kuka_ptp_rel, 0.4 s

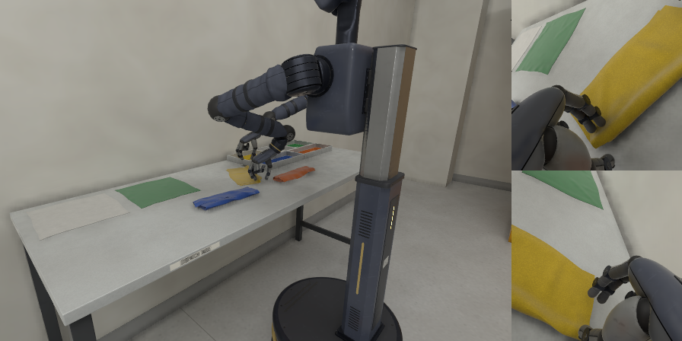R joints 78 31 -107 92 66 -27 18, 546 -19 865, 4 7 -100, 55 83 8, 35, tips 15 22 124, 23 71 126, 7 72 126, -10 40 66, -21 39 60. L joints 73 12 -118 115 47 -106 160, 367 73 822, 1 1 -100, -68 -73 -1, 34, tips 15 -22 124, 24 -72 125, 7 -72 125, -10 -40 66, -21 -39 60. Torso joints 736. Base. Camera -443 955 1211, 66 -69 -29, -72 -69 0

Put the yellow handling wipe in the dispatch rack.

R: PTP_REL {A1 0.21, A2 -0.01, A3 0.21, A4 0.35, A5 -0.82, A6 -0.88, A7 1.01}
R: GRIP(34.6)
L: PTP_REL {A1 -0.10, A2 -0.17, A3 0.18, A4 -0.08, A5 0.13, A6 0.03, A7 -0.05}
L: GRIP(34.3)
